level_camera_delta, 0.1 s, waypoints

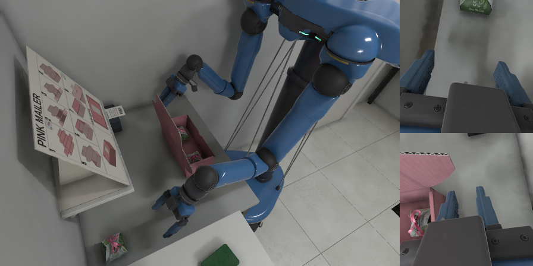R -111 739 844, -60 74 -31, -46 0 89, 30. L -63 800 313, -59 74 -31, -46 1 89, 94. Base. Camera 875, 6 75 66, 100 -8 0

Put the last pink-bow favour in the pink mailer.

R500510500 L500510500500501500500 B500500500
